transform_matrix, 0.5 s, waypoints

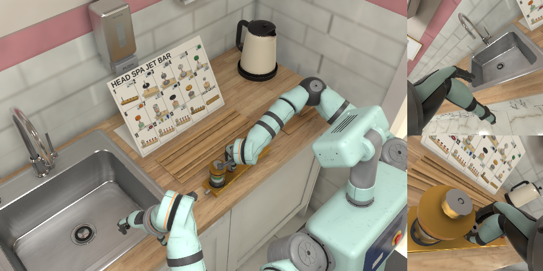R 480 48 53, 0 1 -100, 86 -52 0, 20, tips 11 22 104, 20 54 105, 5 56 105. L 355 480 272, 0 1 -100, -91 -42 -1, 81, tips 13 10 103, 18 -89 104, 3 -90 105. Base. Camera -89 690 1118, 50 -46 -73, -68 -73 -1
right matrix: 0.518 0.855 0.000 0.480 0.855 -0.518 0.007 0.048 0.006 -0.003 -1.000 0.053; gripper: 0.020; thumb: 0.011 0.022 0.104; index: 0.020 0.054 0.105; middle: 0.005 0.056 0.105
left matrix: 0.420 -0.908 0.005 0.355 -0.908 -0.420 0.006 0.480 -0.003 -0.007 -1.000 0.272; gripper: 0.081; thumb: 0.013 0.010 0.103; index: 0.018 -0.089 0.104; middle: 0.003 -0.090 0.105
base: 0.000 0.000 0.000

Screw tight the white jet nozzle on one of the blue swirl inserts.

right matrix: -0.157 0.988 -0.007 0.481 0.988 0.157 0.003 0.048 0.004 -0.007 -1.000 0.054; gripper: 0.028; thumb: 0.011 0.018 0.104; index: 0.020 0.058 0.105; middle: 0.005 0.060 0.105
left matrix: 0.419 -0.908 0.005 0.356 -0.908 -0.419 0.007 0.478 -0.004 -0.007 -1.000 0.272
